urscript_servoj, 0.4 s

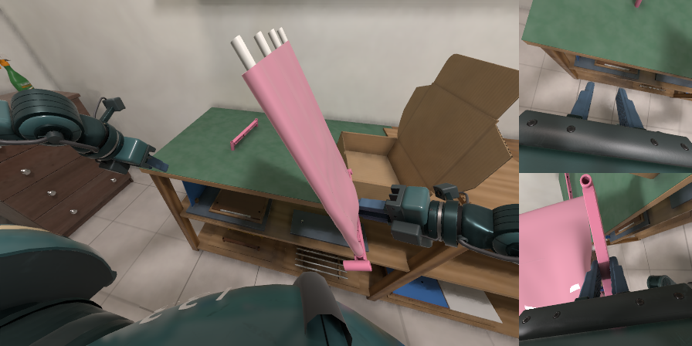R joints 100 76 -111 137 -98 21 76, 388 -118 124, 41 75 -51, -1 -56 -83, 15. L joints 32 114 -30 137 -94 51 42, 373 368 150, 54 -2 -84, -1 -100 1, 36. Torso joints 258. Base. Head 15 42. Camera 110 22 433, 72 19 -67, 26 -97 0
servoj([1.7501, 1.3210, -1.9447, 2.3962, -1.7101, 0.3704, 1.3298]) # right
rq_move(220) # right
servoj([0.5621, 1.9877, -0.5288, 2.3973, -1.6461, 0.8962, 0.7336]) # left
rq_move(172) # left
set_torso([0.258])
set_base([0.000, 0.000, 0.0000])
set_head([0.2620, 0.7320])

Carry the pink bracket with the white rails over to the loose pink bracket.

servoj([1.7491, 1.3217, -1.9448, 2.3966, -1.7091, 0.3666, 1.3290]) # right
rq_move(255) # right
servoj([0.5627, 1.9883, -0.5303, 2.3973, -1.6460, 0.8949, 0.7330]) # left
set_base([0.013, 0.010, 0.0000])
set_head([0.2622, 0.7307])
